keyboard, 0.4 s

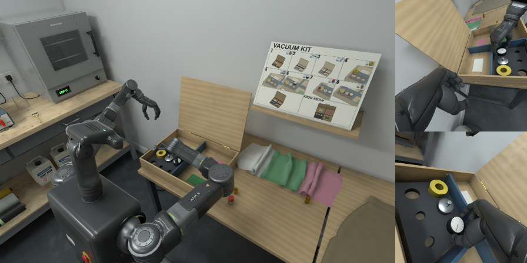R -158 855 871, 0 100 0, 1 0 100, 31, tips 15 15 124, 15 78 125, 6 43 74, -10 40 65, -21 39 59. L -325 726 1121, -1 98 -18, -100 -1 1, 31, tips 15 -23 124, 21 -70 125, 4 -70 125, -12 -70 121, -27 -72 109. Base. Camera 903, -3 60 80, 100 6 0

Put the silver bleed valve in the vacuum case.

R> a1 r43 s1 thumb 1 1 0 index 0 -2 0 ring 0 0 1
